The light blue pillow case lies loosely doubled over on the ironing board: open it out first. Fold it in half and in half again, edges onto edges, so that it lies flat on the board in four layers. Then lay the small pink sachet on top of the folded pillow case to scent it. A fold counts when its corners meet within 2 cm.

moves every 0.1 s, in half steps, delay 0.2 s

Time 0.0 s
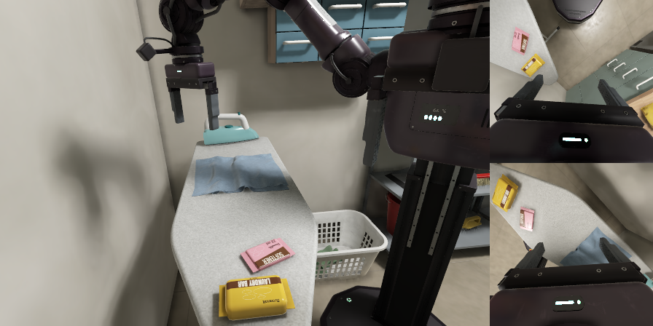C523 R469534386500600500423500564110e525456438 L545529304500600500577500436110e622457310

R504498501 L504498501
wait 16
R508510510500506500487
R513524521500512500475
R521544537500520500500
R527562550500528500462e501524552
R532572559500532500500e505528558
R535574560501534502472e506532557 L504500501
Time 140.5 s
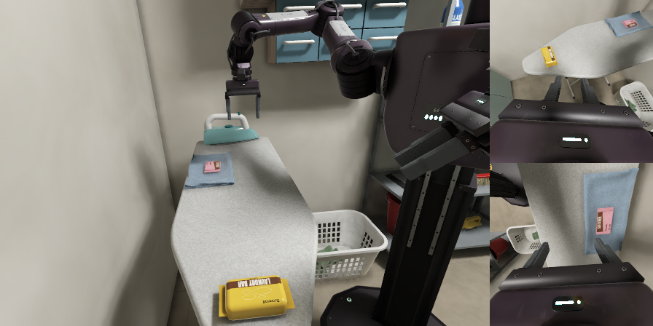C523 R495549467500600500400500491090e568472483 L555540332431568524533500595038e660510271

hold
hold
hold
hold
hold
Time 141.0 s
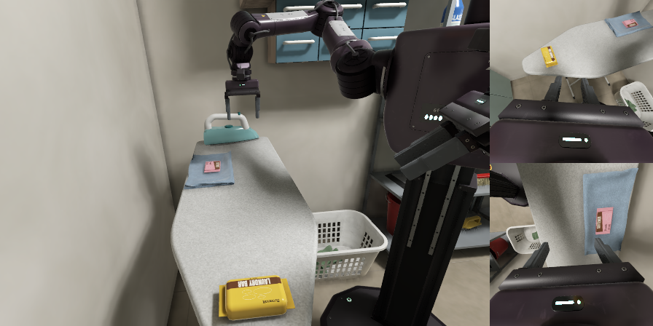C523 R495549467500600500400500491090e567472482 L555540333431568524533500595038e660510271

hold
hold
hold
hold
hold
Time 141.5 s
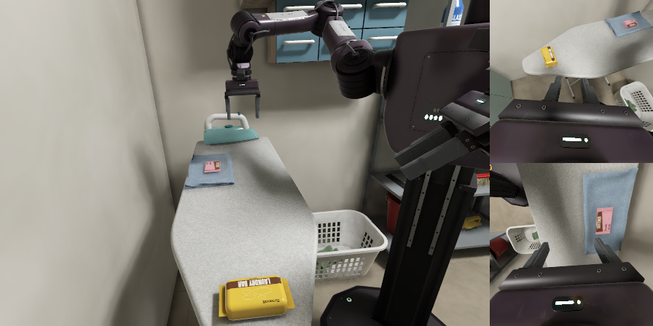C523 R495549467500600500400500491090e567472482 L555540333431568524533500595038e660510271

done
